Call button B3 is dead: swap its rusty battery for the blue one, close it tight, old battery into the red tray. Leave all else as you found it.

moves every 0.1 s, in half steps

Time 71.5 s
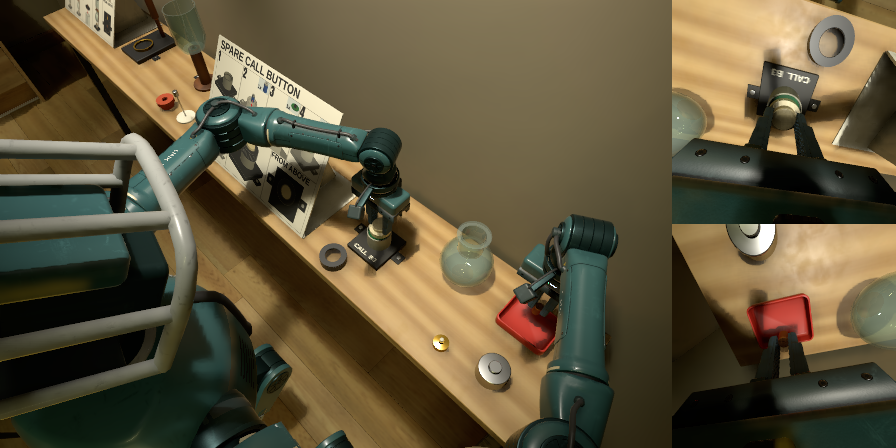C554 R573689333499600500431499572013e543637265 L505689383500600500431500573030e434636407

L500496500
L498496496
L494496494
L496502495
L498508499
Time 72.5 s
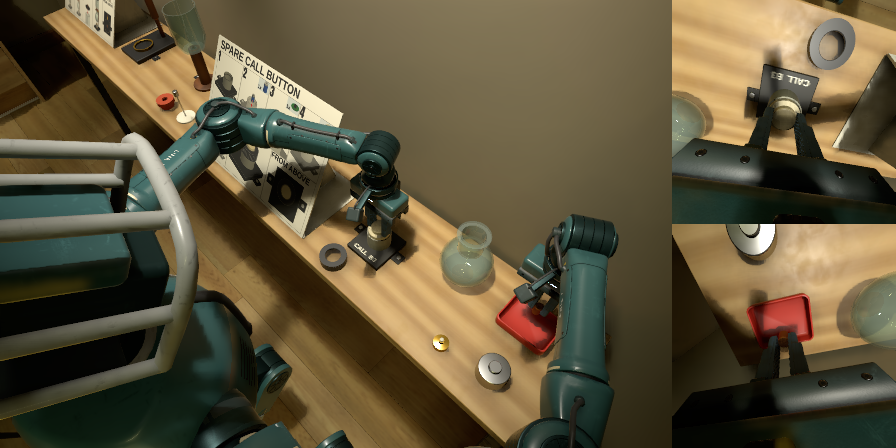C554 R573689333499600500431499572013e543637265 L504690382500600500431500573030e433636407

L499504497500500500509
hold
hold
L496490500500500500535
L489474498
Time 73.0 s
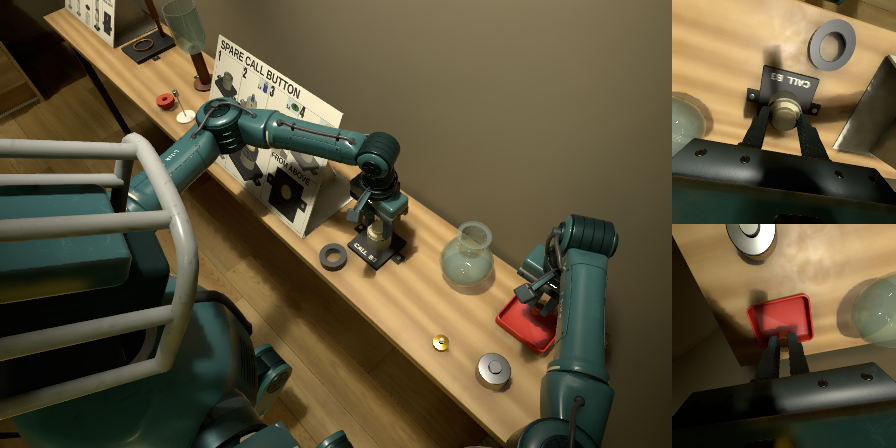C554 R573689333499600500431499572013e543637265 L504690382500600500431500573041e433636407

L468466490
L436472478e455480524
L411484470
L403494467
L417516471
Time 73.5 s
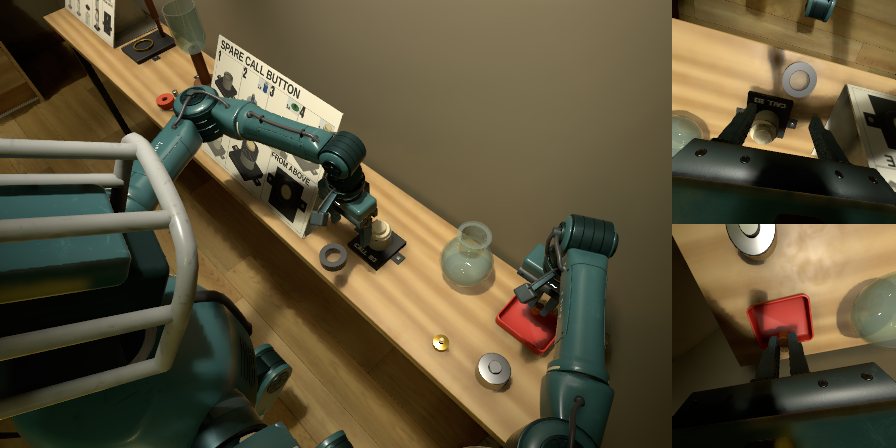C554 R573689333499600500431499572013e543637265 L487685376500600500431500573074e421633413

L442546479
L468558488
L489548496
L498530499
hold
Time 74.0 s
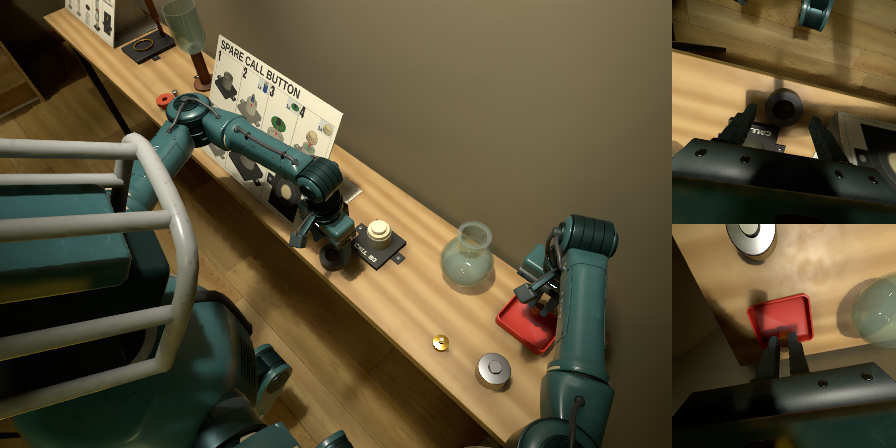C554 R573689333499600500431499572013e543637265 L479695373500600500431500573074e416639415

hold
hold
L501516503
L502534504
L502542504e500512500
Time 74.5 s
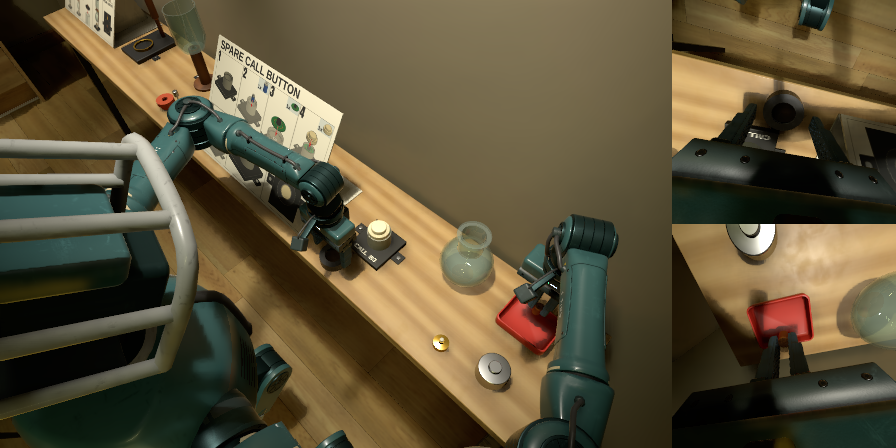C554 R573689333499600500431499572013e543637265 L479699373500600500431500573074e416641415

L502538501
L500522500
L498510499
hold
L500500500500500500474
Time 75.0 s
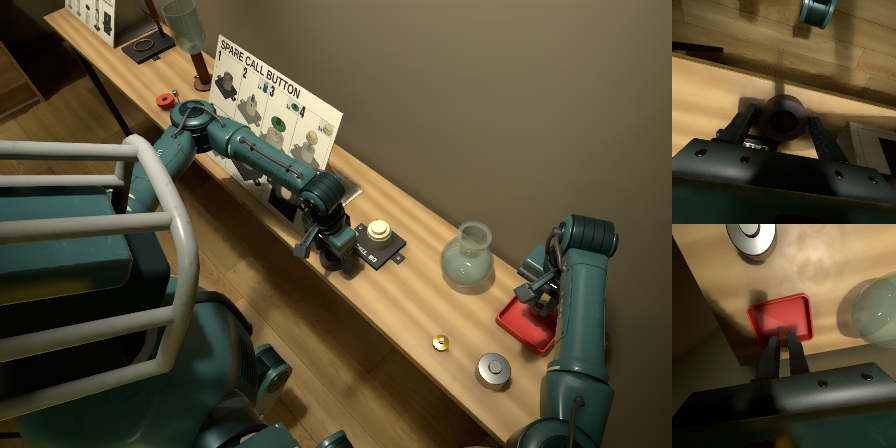C554 R573689333499600500431499572013e543637265 L479704373500600500431500573074e417642414

hold
hold
hold
hold
hold
L500496500
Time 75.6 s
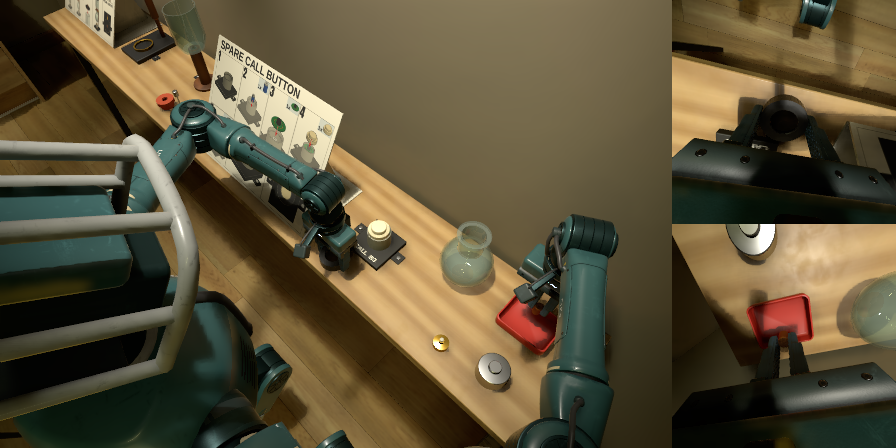C554 R573689333499600500431499572013e543637265 L479704373500600500431500573058e417642414

L500476500
L500452500
L500428500500498500500
L503412499500496500500
L514422504500486500500
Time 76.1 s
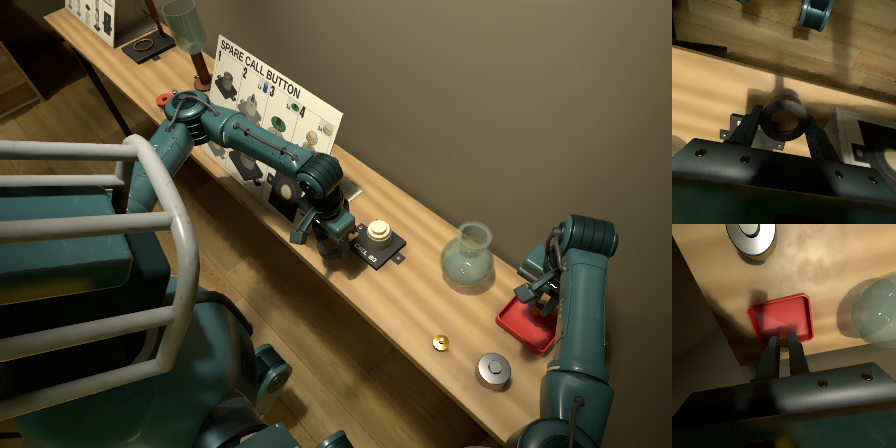C554 R573689333499600500431499572013e543637265 L480690373500600500430500572058e416636415

L525444508499474502500
L532470512499466502500
L535488512500462500500
L536496515501462498500e522488490
L534496513501464498500
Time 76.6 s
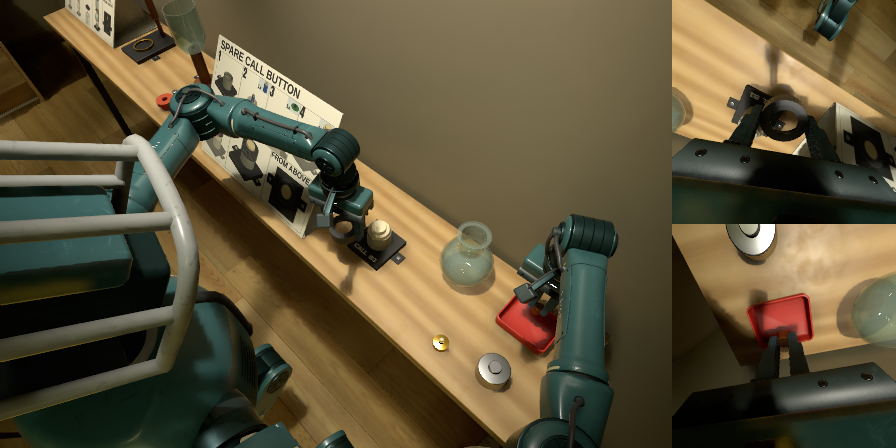C554 R573689333499600500431499572013e543637265 L488682376499600500412500548058e422632413

L534496513500464500500
L534498513500464500500
L534498513500462500500
L532496512501464498500
L532496512501464498500
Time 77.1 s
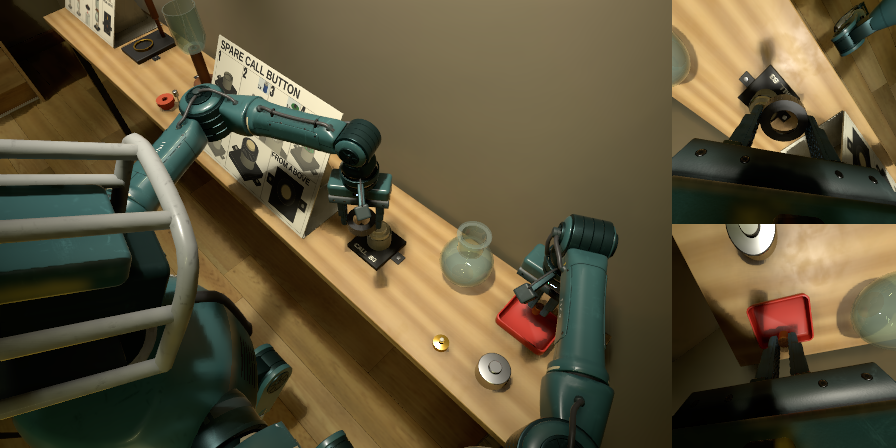C554 R573689333499600500431499572013e543637265 L496681380500600500401500517058e427631410

L532496510500464500500
L532496510500464500500
L530498509500468500500
L521506508501478498500
L511514504501486498500
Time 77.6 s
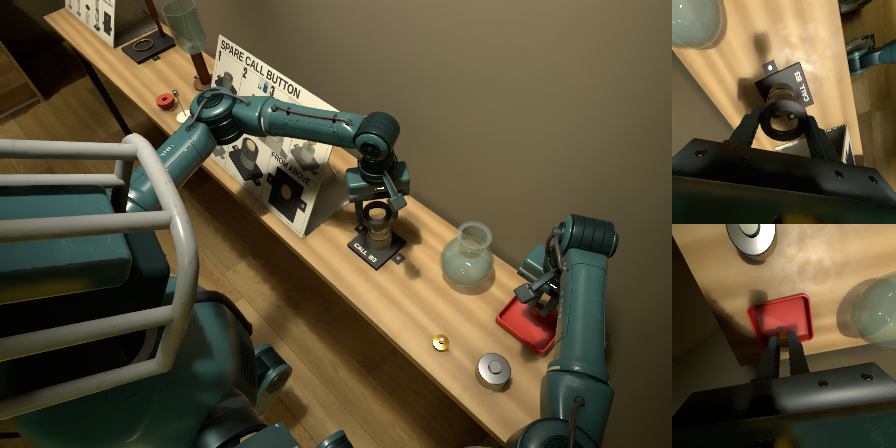C554 R573689333499600500431499572013e543637265 L504681382500600500401500488058e433631407

L506512501
L503506499
hold
hold
L498502499
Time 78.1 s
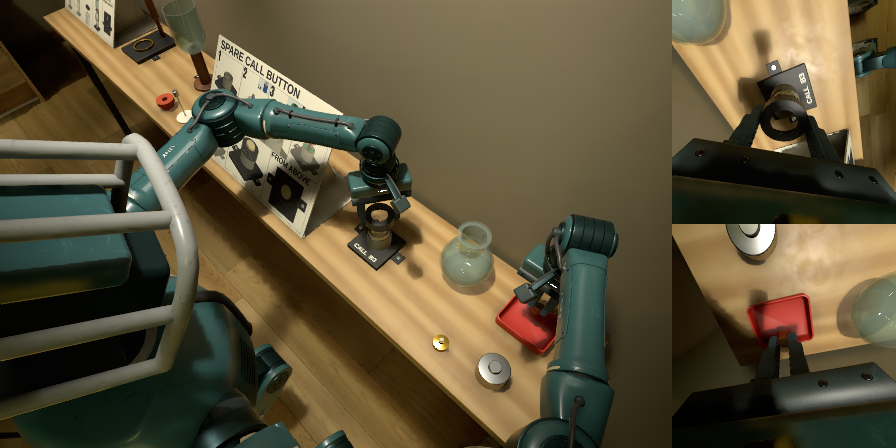C554 R573689333499600500431499572013e543637265 L505683383500600500401500485058e433632407

L498508496
L497520498
L498530499
L500534500
L500534500e503510499
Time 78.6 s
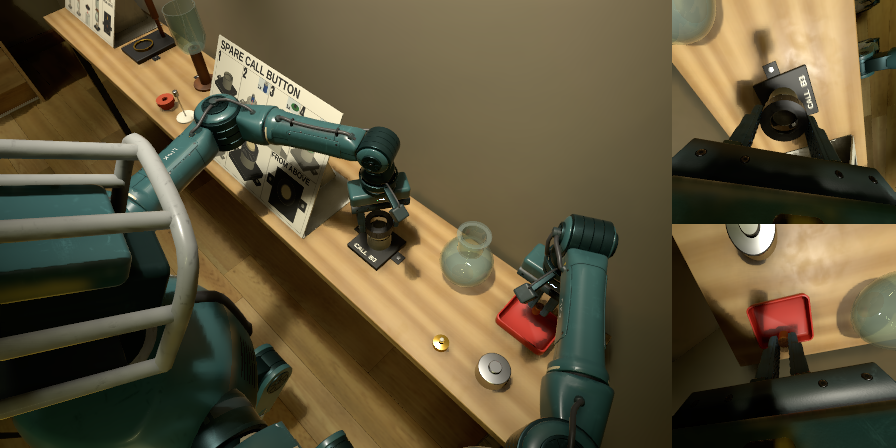C554 R573689333499600500431499572013e543637265 L504689382500600500401500485058e433635407

L500532500
L500526500
L500514500
hold
hold
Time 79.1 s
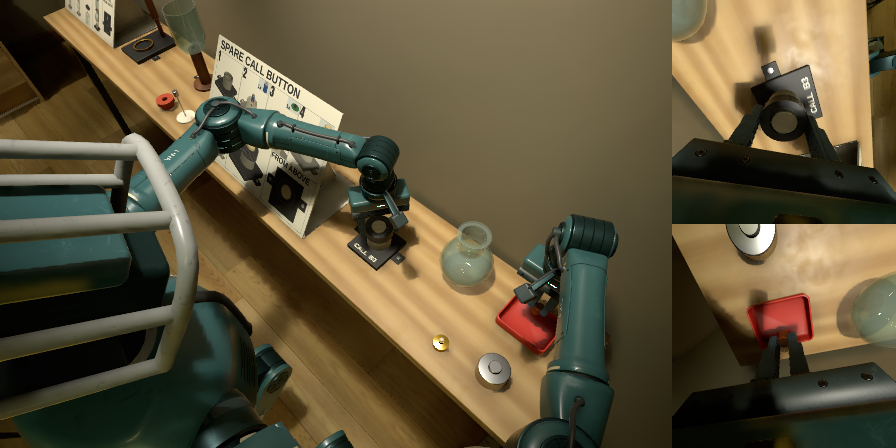C554 R573689333499600500431499572013e543637265 L504693382500600500401500485058e433636407

L499504497499546502500
L499504497499590502500
L498504496499612502500e499502502
L498504496499614502500
L497504498499614502500
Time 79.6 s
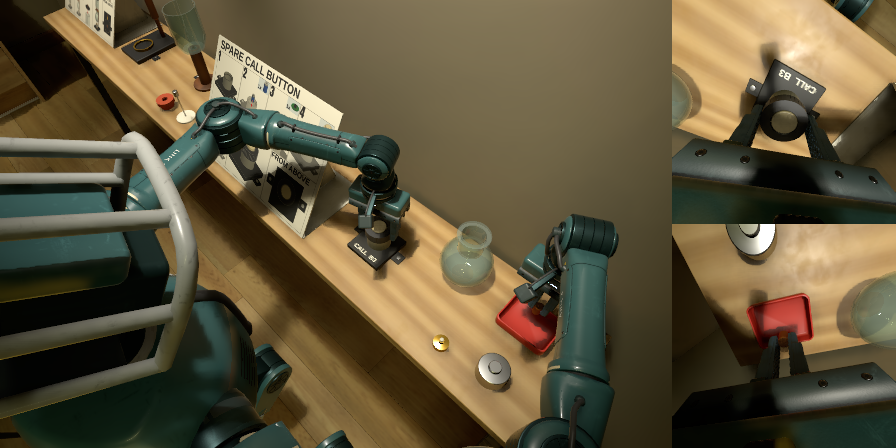C554 R573689333499600500431499572013e543637265 L505693382501600500421500562058e433637407

L497504498502614501500e502500501
L498502499502614501500
L498502499502614501500
L498502499502614501500e503500499
L498502499502614501500
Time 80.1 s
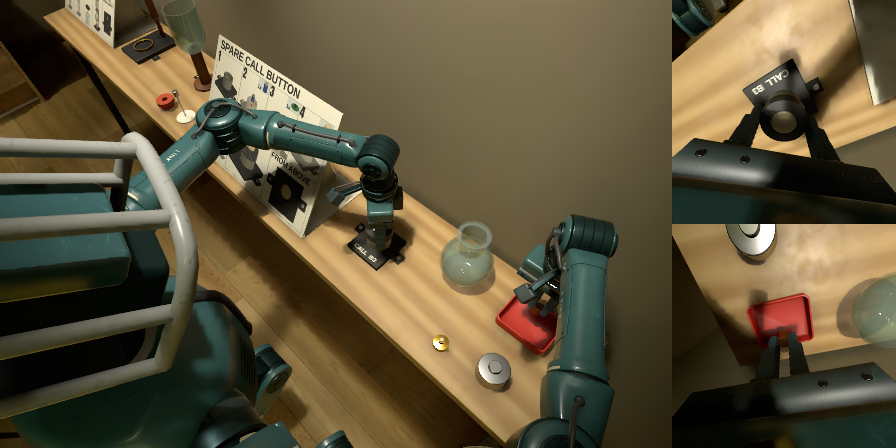C554 R573689333499600500431499572013e543637265 L505693382501600499510500599058e433637407

L497502501502614501500
L497502501503614499500e502498501
L497502501503614499500
L499502502503614499500
L499502502503612499500
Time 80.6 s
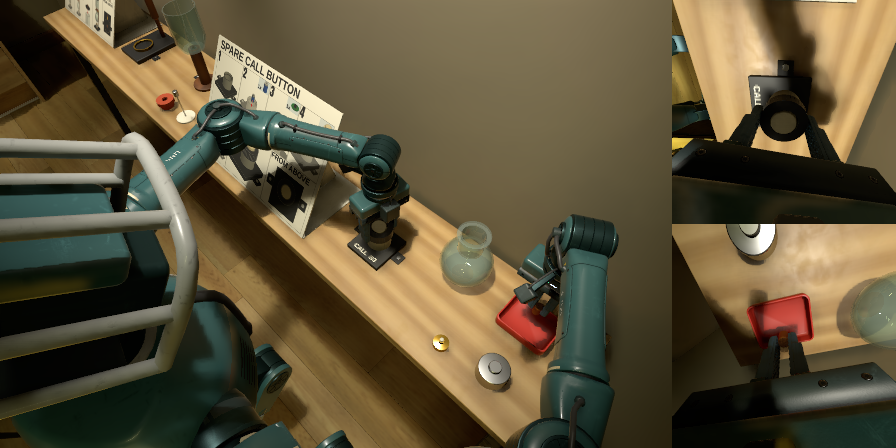C554 R573689333499600500431499572013e543637265 L504693382500600499590500543058e433637407

L499502502504614498500e499496502
L499502502504614498500
L499502502502614497500
L499502502501612498500
L499502502499614497500e495498504
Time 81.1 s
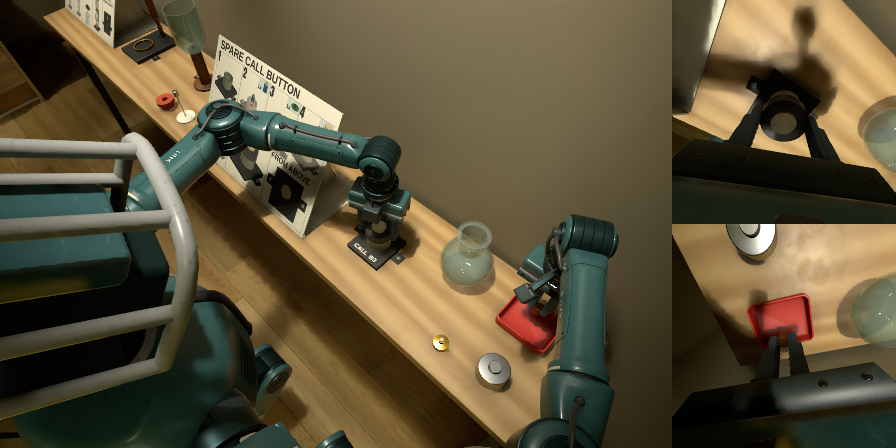C554 R573689333499600500431499572013e543637265 L504693382500600500585500447058e433637407

L499502502499614497500
L499502502499614497500
L499502502498614499500
L500502500498608499500e498498503
L500502500498582499500
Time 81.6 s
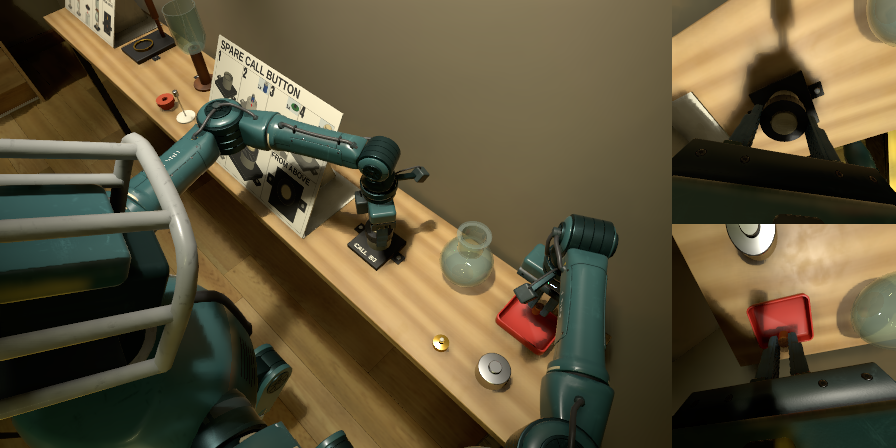C554 R573689333499600500431499572013e543637265 L504693382500600500502500400058e433637407

L500502500498552499514
L500502500498524499509
hold
L500500500500500500500
L500498500500492500500
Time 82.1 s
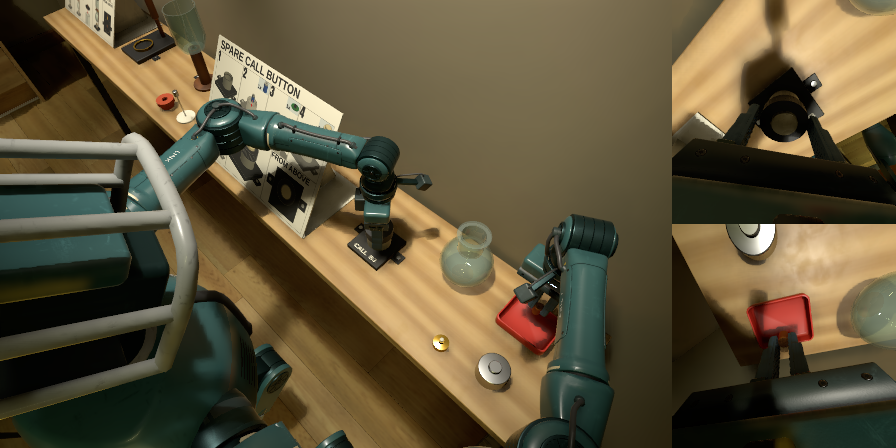C554 R573689333499600500431499572013e543637265 L504694382501600500487500401067e433637407

L500498500500454500500
L500498500500412500500
L500500500500390500500e502498501
L500500500500386500500
L500500500500386500500
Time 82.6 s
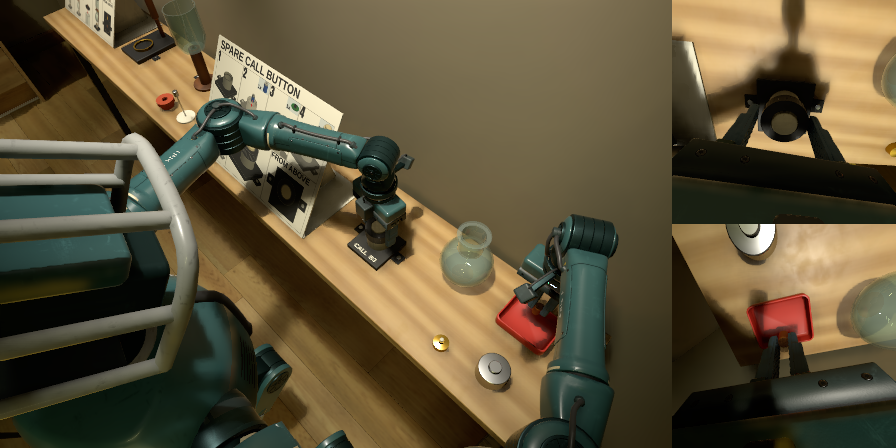C554 R573689333499600500431499572013e543637265 L504694382501600500564500423067e433637407

L500500500500388500500e502498501
L500500500500386500500
L501498498500386500500
L501500498498386499500e502498501
L500500500500386500500
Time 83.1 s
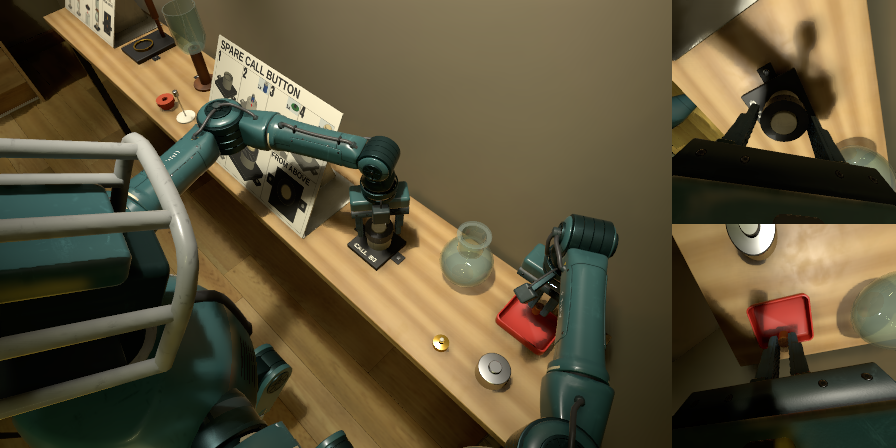C554 R573689333499600500431499572013e543637265 L504693382501600500599499515067e433637407

L499500502500386500500
L500500500500386500500e502498501
L500500500500386500500
L500500500500386500500
L500502500498388499500e499500502
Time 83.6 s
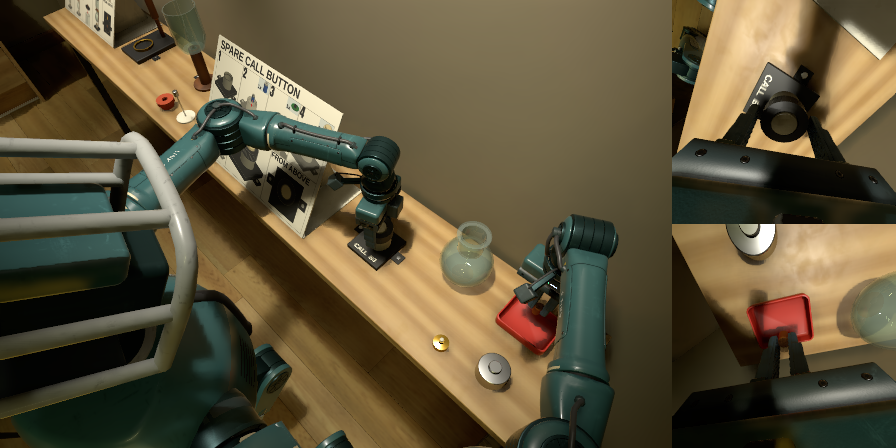C554 R573689333499600500431499572013e543637265 L504694382500600501538499593067e433637407

L502500501498386499500
L500498500500386500500
L500500500500386500500e502498501
L500500500500388500500
L500500500500388500500
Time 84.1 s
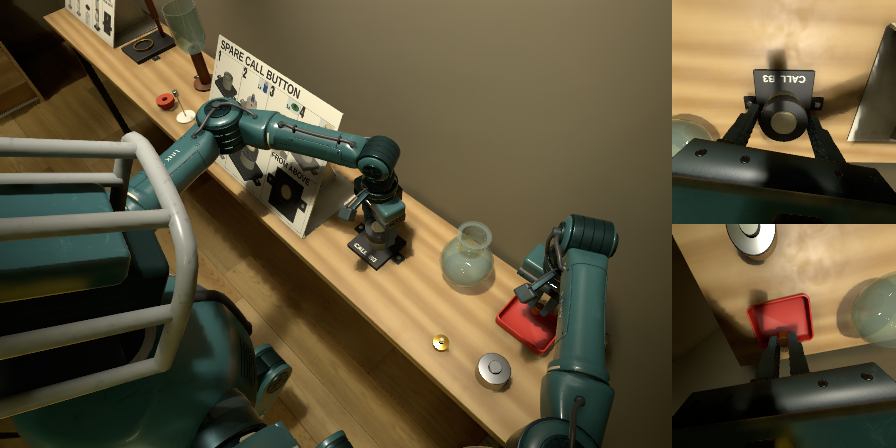C554 R573689333499600500431499572013e543637265 L504693382500600501440499580067e433637407

L498502499498386499500e499498502
L500500500498386499500
L500498500500386500500
L501500498500388500500e502500501
L501500498500386500500
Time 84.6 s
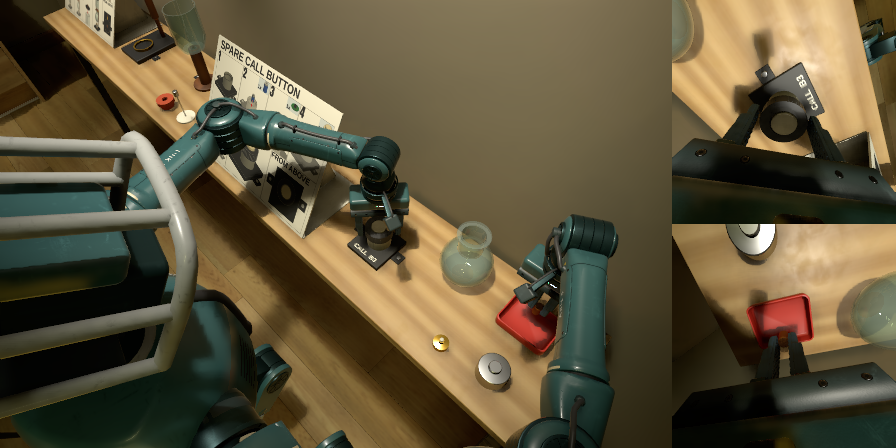C554 R573690333499600500431499572013e543637265 L504693382500600500400500491067e433637407

Re502500501 L500500500498386499500e500496500
L500500500498386499500
L500500500500394500500
L498500499500432500500
L500500500500474500500
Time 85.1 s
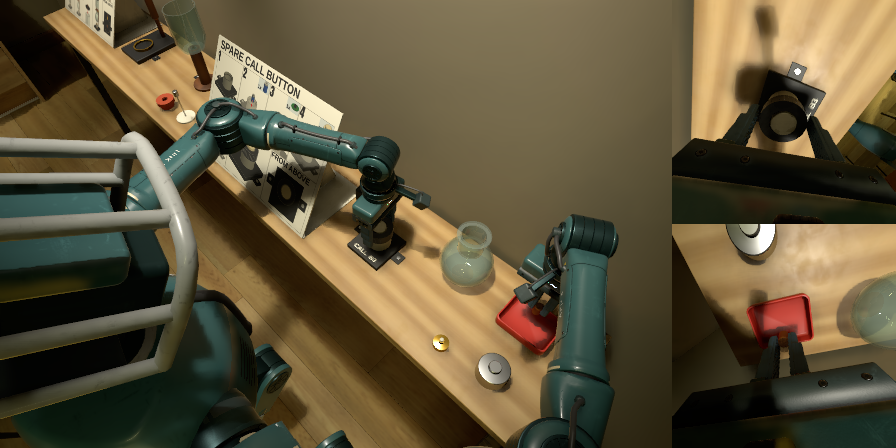C554 R573689333499600500431499572013e543637265 L504693382501600500438500421067e433637407

hold
hold
L500500500500500500481
hold
hold
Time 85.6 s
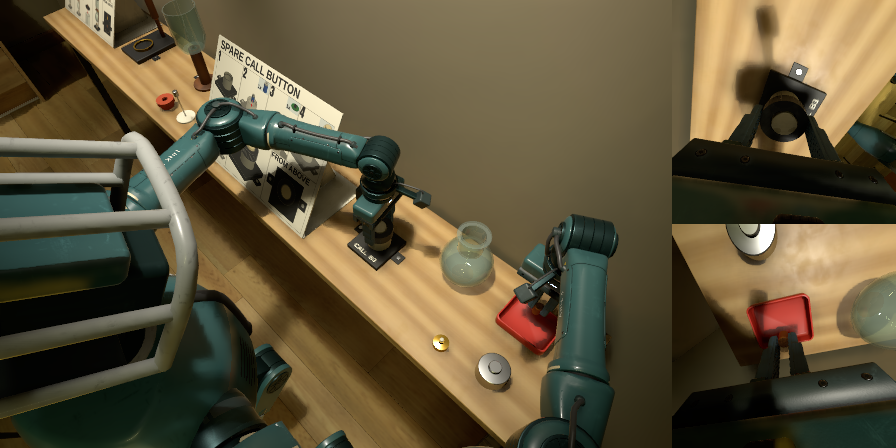C554 R573689333499600500431499572013e543637265 L504693382500600500439500421058e433637407

hold
L498500499500508500500
L498500499500544500500
Re502500501 L498500499500586500500e500496500
L498500499500608500500
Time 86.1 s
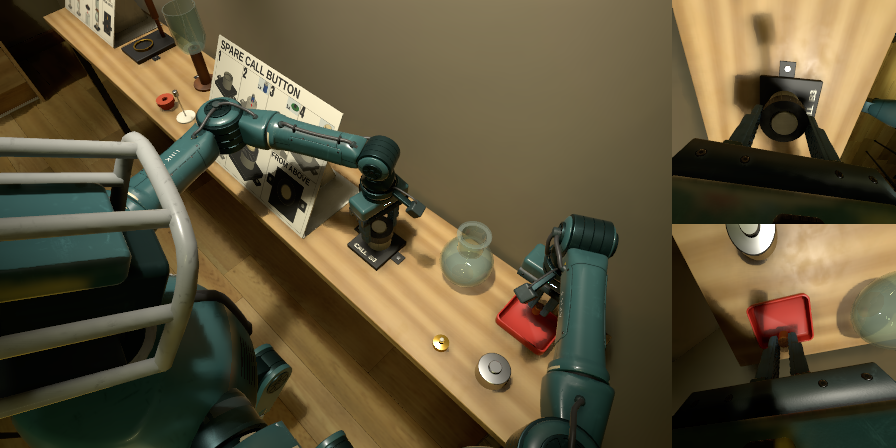C554 R573689333499600500431499572013e543637265 L504693382500600500413500451058e433637407

L498500499500612500500
L498500499500612500500
L498500499500612500500e502498501
L498500499500614500500
L500500500500612500500
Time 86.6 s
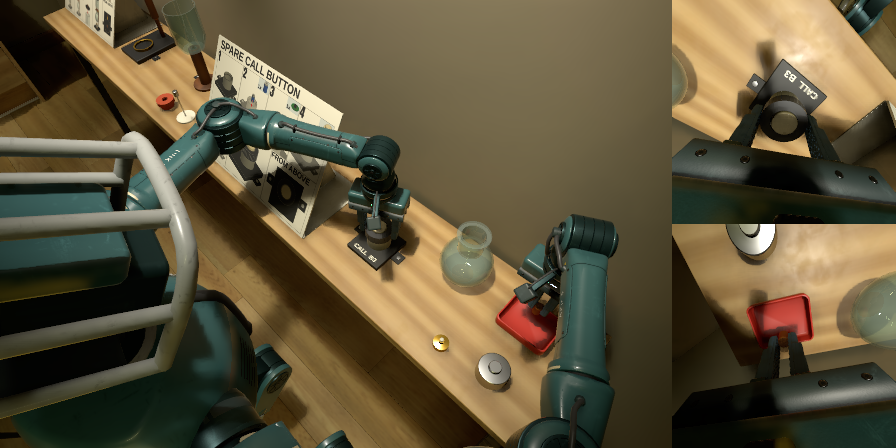C554 R573689333499600500431499572013e543637265 L504694382500600499412500547058e433637407

L500500500500614500500e502500501
L500502500501614498500
L500502500501612498500
L500502500500612500500e500498500
L500500500500610500500
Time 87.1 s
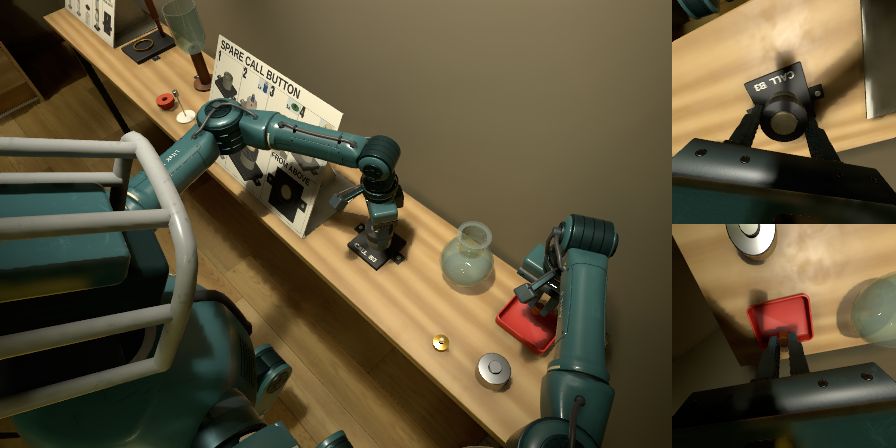C554 R573689333499600500431499572013e543637265 L504694382500600500494500600058e433637407

L498500499501610498500
L498500499501612498500
L498500499500612500500e502498501
L498500499502610501500
L500500500501610498500
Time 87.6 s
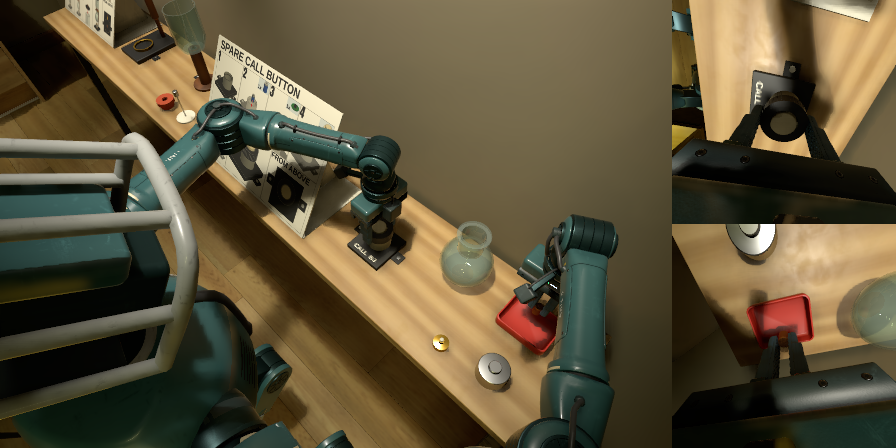C554 R573689333499600500431499572013e543637265 L504694382500600500581500559058e433637407

L498500499501612498500
L498500499501612498500e499496502
L498500499501610498500
L498500499501612498500
L498500499501612498500
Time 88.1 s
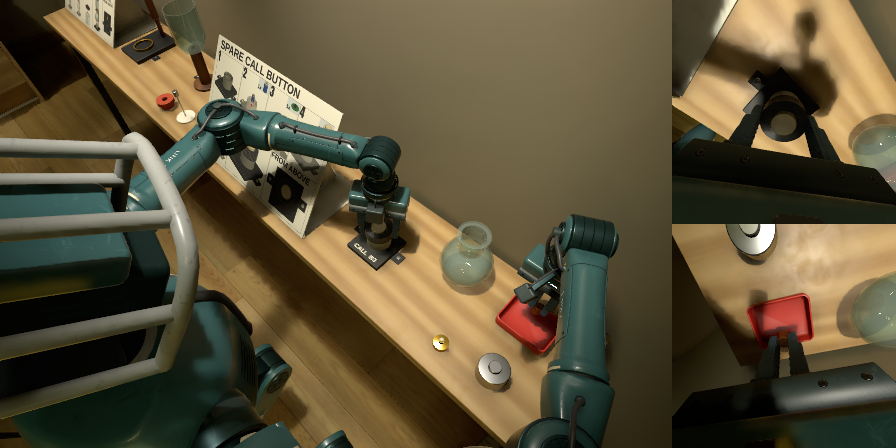C554 R573689333499600500431499572013e543637265 L504694382500600500593500463058e433637407

L500500500501610498500e499498502
L500500500501612498500
L498500499501612498500
L498500499501612498500e499500502
L498500499500606500500
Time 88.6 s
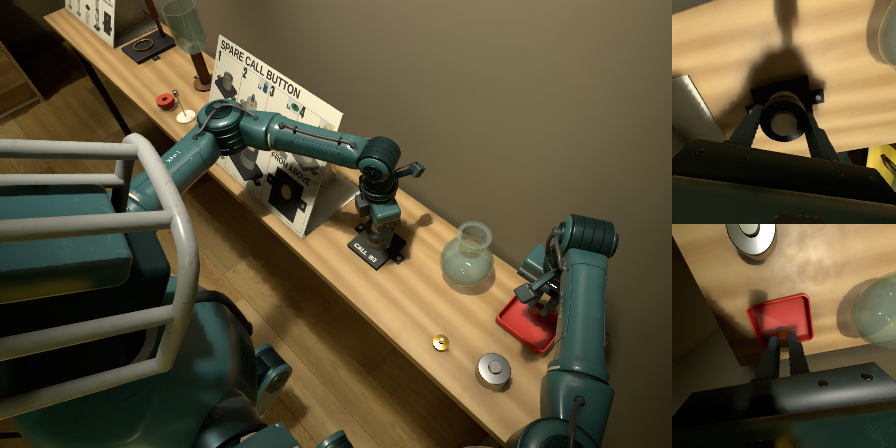C554 R573689333499600500431499572013e543637265 L504694382500600500519500402058e433637407

L498500499500580500500
L498498499500550500515
L498498499500524500509
hold
hold
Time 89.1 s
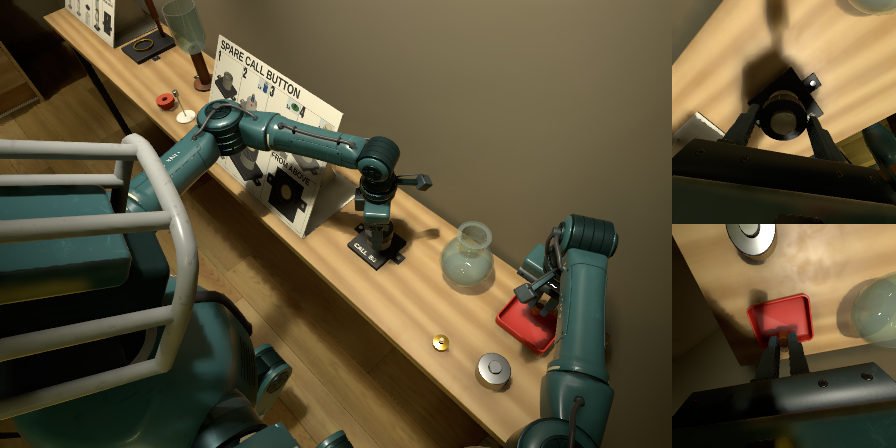C554 R573689333499600500431499572013e543637265 L504694382500600500486500401067e433638407

L502500501500492500500
L502500501500454500500e502496501
L500502500500412500500
L500500500500390500500e499496502
L500500500498386499500
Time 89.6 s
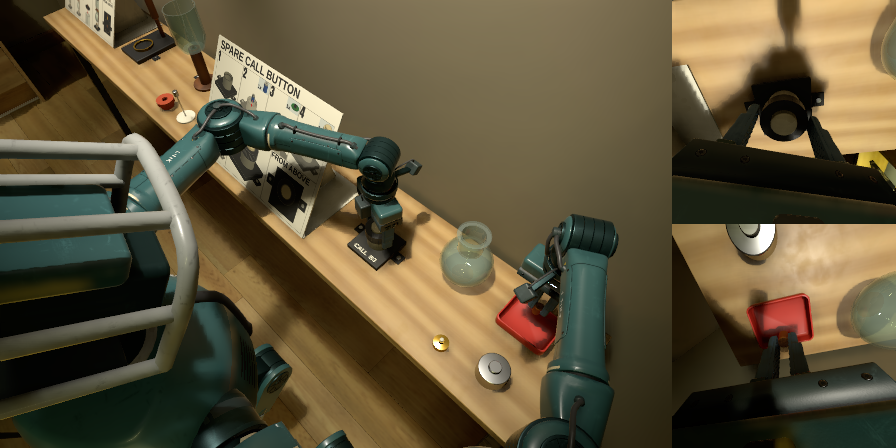C554 R573689333499600500431499572013e543637265 L504694382501600500547500412067e433637407

L500500500498386499500
L498502499500386500500e499498502
L500500500500386500500
L500498500500386500500
L500500500500388500500e502498501
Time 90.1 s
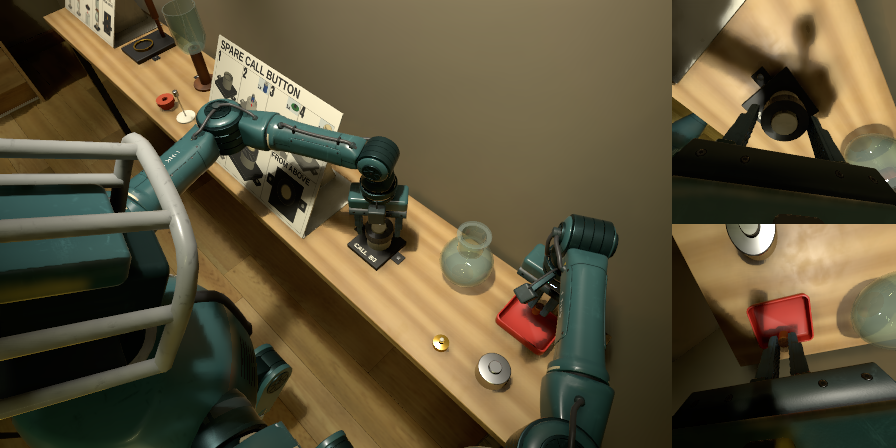C554 R573689333499600500431499572013e543637265 L504694382501600500600499495067e433637407

L502500501500388500500
L503500499500388500500
L500500500499386502500e502500501
L500500500500384500500
L500500500500386500500e499498502
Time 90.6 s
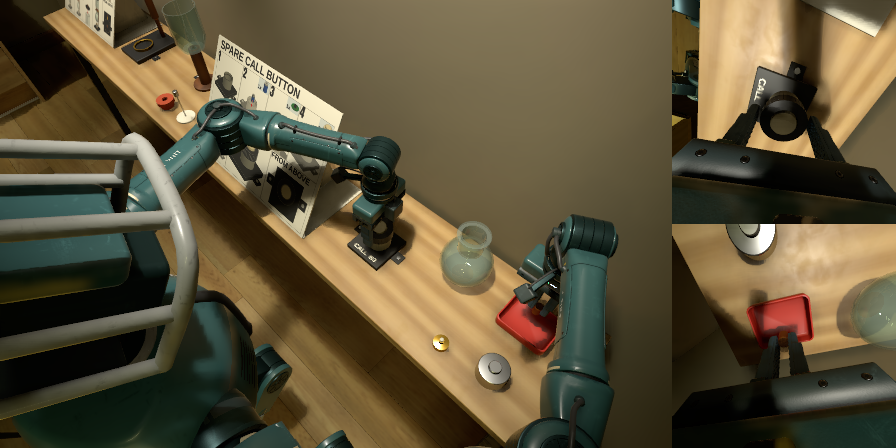C554 R573689333499600500431499572013e543637265 L504694382500600501556499583067e433637407

L498500499498386499500
L500500500498388499500e499498502
L500500500500386500500
L500500500500386500500
L500500500500386500500e499498502
